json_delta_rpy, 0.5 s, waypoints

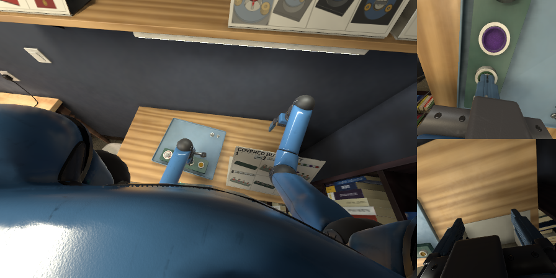R 574 -277 211, 0 0 -100, 0 -100 0, 94. L 325 191 61, 0 0 -100, 100 -5 0, 2. Base. Camera 91 15 892, 44 11 -89, 25 -97 0

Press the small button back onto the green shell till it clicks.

{"right": {"position": {"x": 0.4, "y": 0.1, "z": -0.2}}, "left": {"position": {"x": 0.1, "y": 0.8, "z": -7.8}, "grip": 0.00}, "base": {"forward": -0.1, "left": 0.0, "turn_left": 0.0}}
